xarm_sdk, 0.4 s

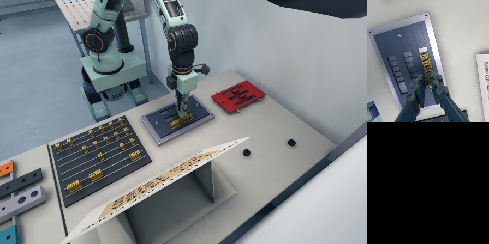R 486 138 90, 0 -1 -100, 100 -1 0, 13. Base. Camera 920 -140 618, -54 36 -76, 54 84 1
arm.set_servo_cartesian([486.3, 137.6, 89.9, 180.0, 0.5, 89.6])
arm.set_gripper_position(82)
base.move(0.0, 0.0, 0.0)

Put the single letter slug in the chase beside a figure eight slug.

arm.set_servo_cartesian([488.7, 194.8, 83.9, 179.7, 0.1, 89.6])
arm.set_gripper_position(57)
